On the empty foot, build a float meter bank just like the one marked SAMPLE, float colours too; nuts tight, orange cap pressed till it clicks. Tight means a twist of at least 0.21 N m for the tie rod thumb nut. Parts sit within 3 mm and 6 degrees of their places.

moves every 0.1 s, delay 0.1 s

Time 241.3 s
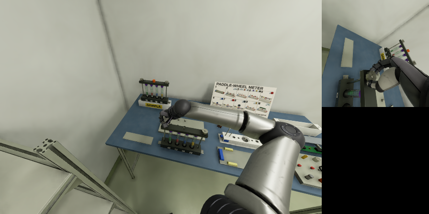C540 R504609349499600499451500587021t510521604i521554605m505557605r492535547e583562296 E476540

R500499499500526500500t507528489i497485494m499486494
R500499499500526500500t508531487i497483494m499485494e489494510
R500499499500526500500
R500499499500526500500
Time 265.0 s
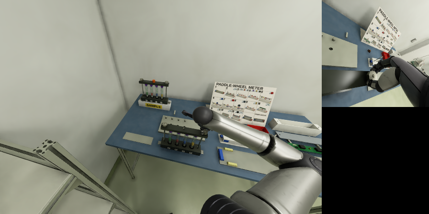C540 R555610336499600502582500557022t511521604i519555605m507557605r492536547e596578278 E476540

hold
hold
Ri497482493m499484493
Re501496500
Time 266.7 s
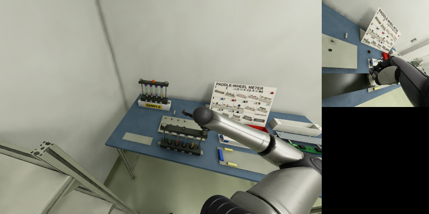C540 R555611337499600502584499554000t524546597i518549605m502551605r492536547e595576278 E476540

R496499494499512500500e496495508
R496499495500511500500t492511494i496484493e496496507
R495500495500508500500m505483492e497498505
Re499499502
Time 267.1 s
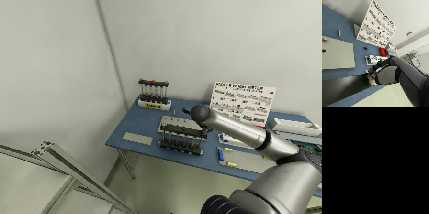C540 R555610337499600502591500541000t524547597i518549605m499550605r492536547e593574282 E476540

R495499494i500483493e499500501
Rt494508495e500500500
Ri500482493e500500500
Re500501499
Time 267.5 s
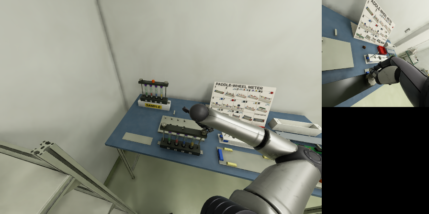C540 R555611337500600502592500538000t525548596i519549605m501548605r492536547e593574282 E476540

Rt492509495m503484492e500500500
Re500500500
Re500500500
Re499500500
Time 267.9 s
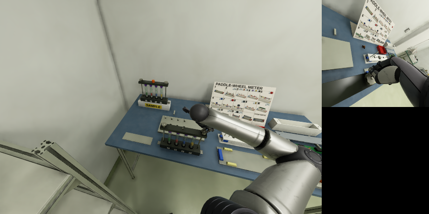C540 R555610336500600502592499538000t527547597i521548606m508549606r492536547e592574282 E476540

Re499500500
Re499500500
Re499500500
Re499500500
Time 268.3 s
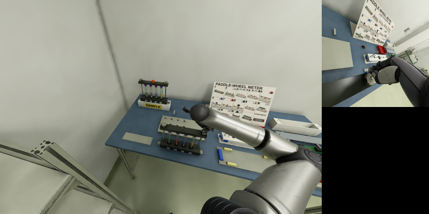C540 R555610336500600502593499538000t527547597i521547606m509549605r492536547e592574282 E476540

Re499500500
Re499500500
Re499500500
Re499500500
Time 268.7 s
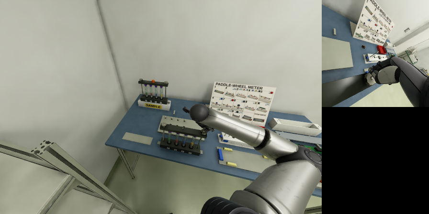C540 R555610336500600502593499538000t527547597i521547606m509549605r492536547e592574282 E476540

Re499500500
Re499500500
Re499500500
Re499500500
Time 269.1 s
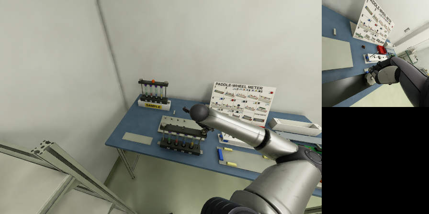C540 R555610336500600502593499538000t527547597i521547606m509549605r492536547e592574282 E476540

Re499500500
Re499500500
Re499500500
Re500499500
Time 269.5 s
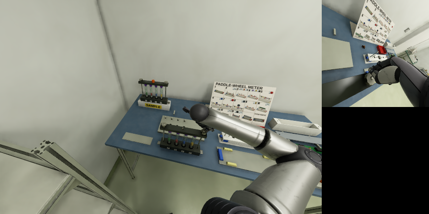C540 R555610336500600502593499538000t527547597i521547606m508549606r492536547e592574282 E476540

Re500499500
Re500499500
R496499499500500500500
hold
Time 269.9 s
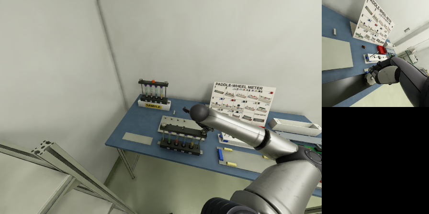C540 R555611336500600502593499538000t527547597i521547606m508549606r492536547e592574282 E476540

hold
Rt491512494i495483493m496484492
Rt495511494
R492499499500497500500t493507497i496488495m497489494r500499501
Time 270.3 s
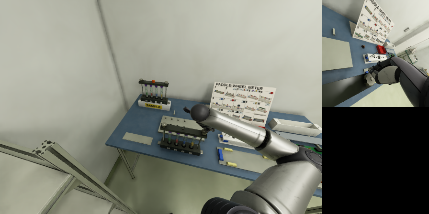C540 R556611337500600502593499537000t529545598i523545605m506547605r492536547e593574282 E476540

R489499498500495500500t488490504i496505500m500505499r500499504
R489499498500494501500t487472507i497520501m501514500r500498507
Rt490469507i499519500m501517500r500499506
R494499496t488465507i499516499m500518499r500499504
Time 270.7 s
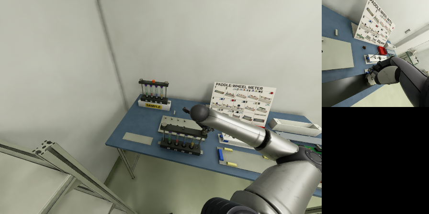C540 R555611337499600503591500541000t525544597i521557606m505556605r492535552e593574281 E476540

R496500494499499500500t487459504m500510500r500499503
Rt485458501
R499499498500499500500t491486499r500500501
R500500501500485500500t498505500
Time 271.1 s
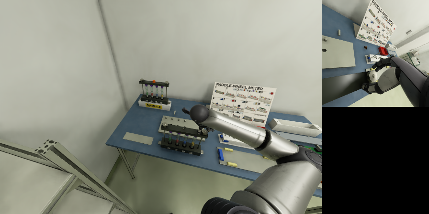C539 R555610336499600502591500542057t512499604i520568605m505569605r492533556e594574282 E476540

R499500501500465500500t502511501m500499500e514508471
R499499499500448499500t503509501
R500499498501439499500
R500498498501436499500e516514441
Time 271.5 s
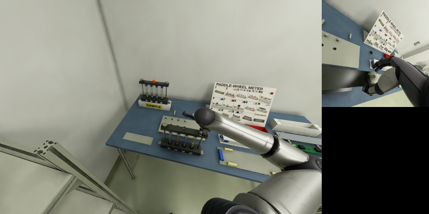C540 R555611336498600501574501567048t512508604i520568605m505569605r492534556e598576275 E476540

R500499500501435500500
R499499500501435500500
R499499501501435500500
R499498500502435500500
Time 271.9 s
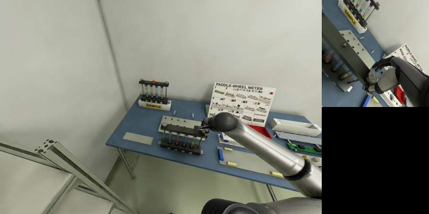C540 R555611337499600499500501600046t513510605i520568605m505569605r492534556e602581255 E476540

R499498501502436501500
R499498501502450501500
hold
R499499500501488500500
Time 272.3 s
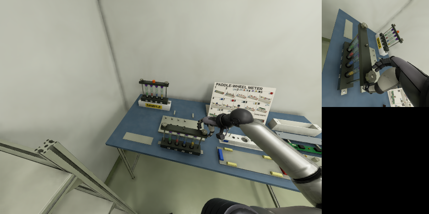C540 R555610337498600500438499579046t513510605i520568605m505569605r492534556e601583255 E476540

hold
hold
R499500500
hold
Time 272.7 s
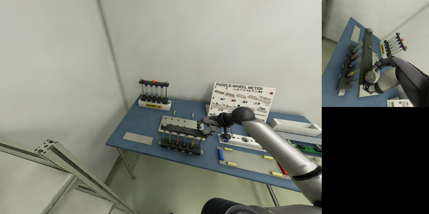C540 R555610337498600500434499575046t513510605i520568605m505569605r492534556e601583255 E476540

hold
hold
R499500500
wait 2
R498500500499500499500t500504500i500495500m500495500
R498499499
Rt500504500i500495500m500495500
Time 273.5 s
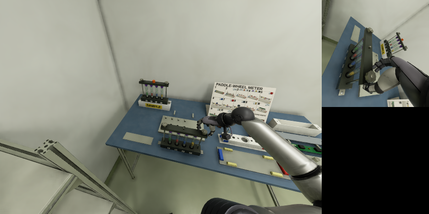C540 R555611337499600500434500575039t513513605i520565605m505565605r492534556e601583255 E476540

R499499499499500500500t500504500i500496500m500495500
Rt500504500i500496500m500495500
Rt500504500i500496500m500495500
Rt500505500i500496500m500495500
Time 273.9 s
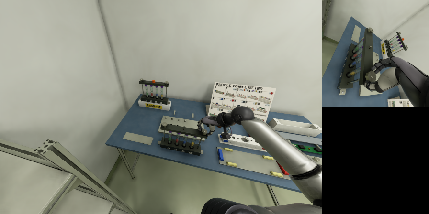C540 R555611337499600499434500575030t513517605i520560605m505559605r492534556e601582255 E476540

Rt500505500i500496500m500495500
Rt500500499i500496500m500495500
Ri500496500m500500499
Rt500509498i500498499m500496498
Rt502522495i499493498m500491496r500500498
Rt502526493i499491497m500489496
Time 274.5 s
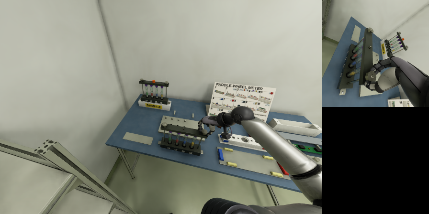C540 R555611337499600499434500575024t513519604i520556605m505556605r492534556e602583255 E476540

R498499500r500500497
Rm499488496
Ri498490497r500500498
Rt503526491i498489497m499487495r500500498
Rt503529489i498488496m500486494r500500498
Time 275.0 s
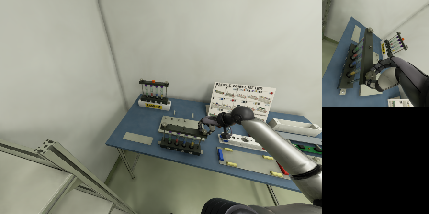C540 R555611337499600499434500575022t512521605i520555605m505555605r492534551e601583255 E476540

R498499500500501500500t504532487i498486495m500485493r500500498
R498499500500507500500r500500498
R498499500500512500500r500500498
R498499500500517500500r500501498
R498499501500518499500
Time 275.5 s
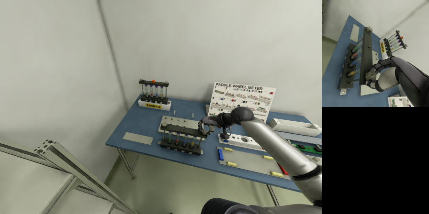C540 R555611337499600499440500580021t511521604i520555605m505555605r492534549e601582254 E476540

R499499501500518499500
R499499501500518500500t509532487m499484493r500501499
R499499501501519500500
R499499501501519500500
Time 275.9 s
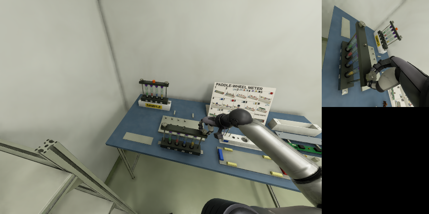C539 R555611337499600499458500591021t508521604i520554605m505556605r492535547e602582253 E476540

R499499501500519500500t512532486m499483492r500501500
R499499501500517500500
R498499500500514500500t515532486
R498499500500510499500
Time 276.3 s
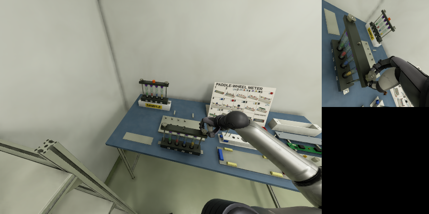C540 R555611337498600500477500597020t506522604i521554605m505555605r492536547e601581254 E476540

R497499500500508499500
R497499500500507500500
R497499500500506500500t517531486i497486495m500485493
R497499500500506500500
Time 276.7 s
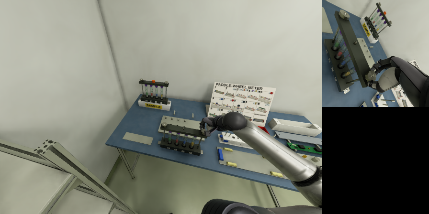C540 R555611337499600500486500599020t506522604i521555605m505554605r492536547e601581254 E476540

R497499500499506500500
R498499500500500500500t518532486i496485495
hold
hold
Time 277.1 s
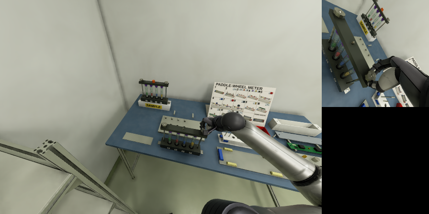C540 R556611337499600500490500600020t507522604i521555605m506554605r492536547e601581254 E476540

hold
Rt517532485i498483494
hold
R495499499500502500500
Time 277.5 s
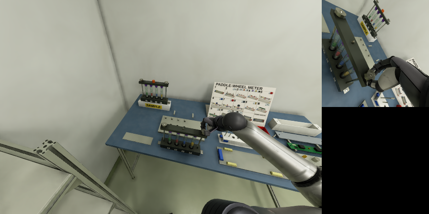C540 R556611337499600501488499599020t511521604i520556605m506553605r492536547e601581254 E476540

R496499499500505500500
R496499499500509500500
R496499499500511500500i497482493m499488494
R495499500500512500500
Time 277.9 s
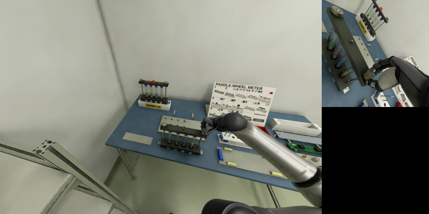C540 R557610337499600501495499600018t513522604i521556605m505550604r492536547e601581254 E476540

R494499500499512500500t513531486m499492497
R494499500499510500500
R494499500500507500500
Ri496480492m500495497
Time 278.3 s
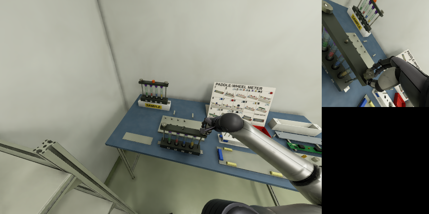C540 R557611336499600501507499600017t512523604i521557605m504548603r492536547e601580255 E476540

R494499501500501500500
hold
hold
R494499501499506500500m501499500
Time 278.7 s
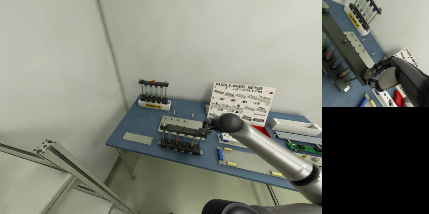C539 R557611336499600501509499600014t513524604i519556605m504545601r492536547e601580256 E476540

R494499501499511500500m501501501
R494499501500516500500
R494499501500517500500
R494499502500518500500
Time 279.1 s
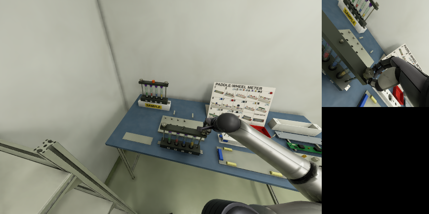C539 R557611336499600501522499598013t512525604i519556605m505546602r492536547e600580258 E476540

R493499502500518500500t514527487i498482493m499495497
R493499503500518500500
R493499503500518500500t504526488i500486495
R492499504500518500500t504528487i500484495m500495499
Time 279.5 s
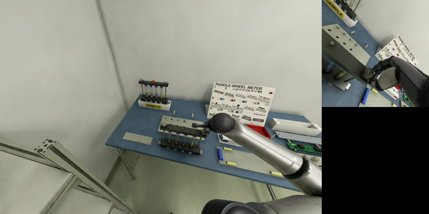C539 R557611336499600501542499591008t512527603i517554604m504542599r492536547e600579263 E476540

R492499504500518500500t506526488
R493499503500517500500i499484495
R493499503500516500500t510523490i499484495m500494498
R493499503499511500500i499483494
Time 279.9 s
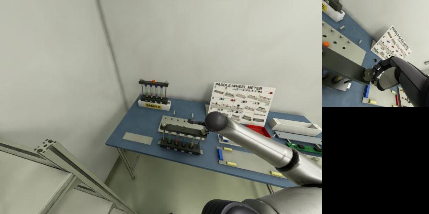C539 R557611336499600502558499581001t505534601i519552605m504542601r492536547e599578267 E476540

R493499503499506500500t511524489i498483494m500492497
hold
Rt511524488i497483493m501491495
Rt511524488
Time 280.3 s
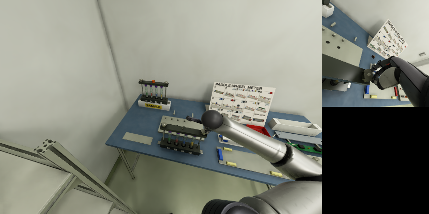C539 R557611336499600502567499575000t505535601i520550605m502542603r492536547e598577270 E476540

Rm502489494
R496499500500500500500t509519490i495485494
Rm501487493
Rm498485492
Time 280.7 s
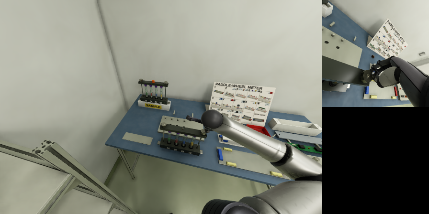C540 R558611336499600502567499574000t509542600i520547605m507546605r492536547e598577270 E476540

Ri497485494
R494499500t507517492i498486494
R492499499499496500500t506506497i498494497m499493495r500499501
R489500499499494500500t504484504i499509500m500509499r500499504
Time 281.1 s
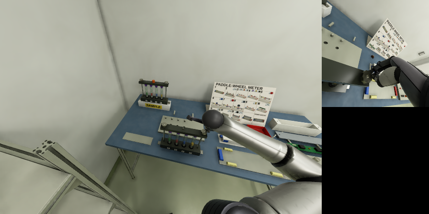C540 R558610336499600502568499574000t509543600i522545605m505547605r492536547e598577269 E476540

R489500499499494500500t502469505i499521501m500517500r500497506
R490499499t502465505i501518501m500519500r500498506
Rt503459505i499515500r500499504
R490500496499498500500t505456504i499506500r500500503
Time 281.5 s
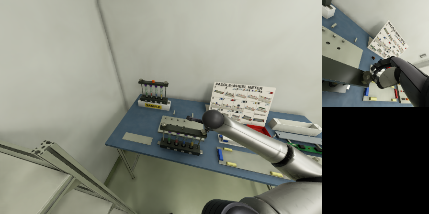C540 R557610336499600502565499576013t506539598i521564606m505565605r492533554e598577269 E476540

Rt508452503m500502500
R493505498499496500500t512459499
R499503502499479500500t505498501
R502501501499460500500t500513502
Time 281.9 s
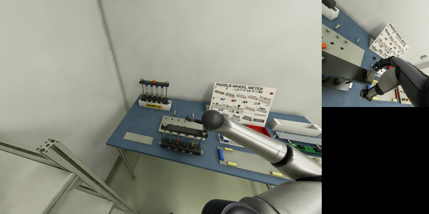C540 R557610336499600501562499578065t514490602i520569606m505568605r492534556e600577268 E476540

R500499498500445500500t498516502
R499498498501439500500t499511500
R498498499501437500500t499506500
R499499501501436500500
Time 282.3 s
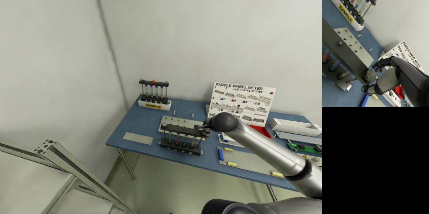C539 R557611336499600499507501600048t513508604i520569606m505568605r492534556e602581255 E476540

R500499501501436501500
R500499501501440501500
R499498501501457501500
R498498501501476500500
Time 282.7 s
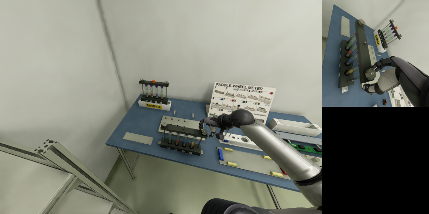C540 R557611337499600499440500580046t513509604i520569606m505568605r492534556e601583254 E476540

R498499500
hold
R499500499500500500500
hold
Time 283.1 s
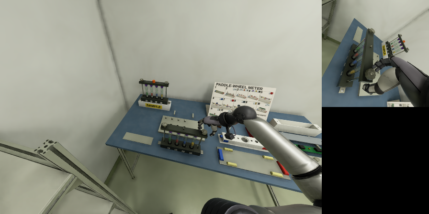C540 R557610337499600500430500571046t512509604i520569606m505568605r492534556e602583255 E476540

R498500500t500505500i500495499m500495500
R495500499
R494500499t500505500i500495500m500495500
R494500499t500504500i500496500m500496500
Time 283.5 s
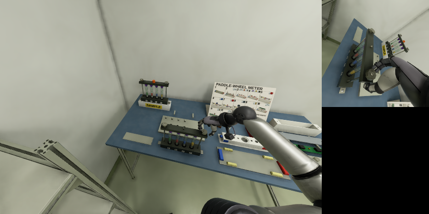C540 R556611337499600500430500571037t513514604i520564605m505564605r492534556e601583255 E476540

Rt500504500i500496500m500496500
Rt500504500i500496500m500496500
Rt500504500i500496500m500496500
Rt500504500i500496500m500496500
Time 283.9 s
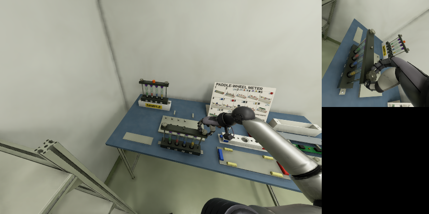C540 R556611337499600500430500571028t513518604i520559605m505559605r492534556e601582255 E476540

Rt500504500i500496500m500501500
Rt500499500i500496500m500501500
Rt500506499i500498500m500496499r500500499
Rt501519495i499492498m500490497r500500498
Rt502523493i498490497m499489496r500500497
hold
Rt502523492i498488496m499487496r500500498
Rt502523492r500500498
